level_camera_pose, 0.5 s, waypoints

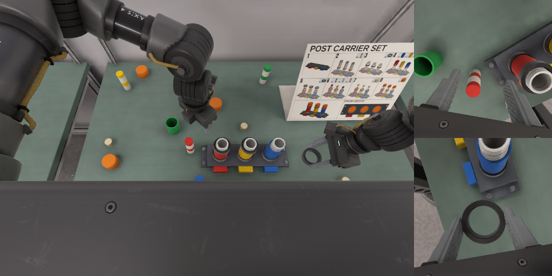R 342 577 199, -34 94 3, 8 0 100, 57. L -23 550 303, 4 100 4, 71 0 -70, 61. Base. Camera 714, 0 91 41, 100 0 0
R585644300466594503508500600057 L494637326504600504571500430061 B500500500

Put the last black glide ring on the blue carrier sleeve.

R562635310466594503508500600048 L469637346510599510571500430056
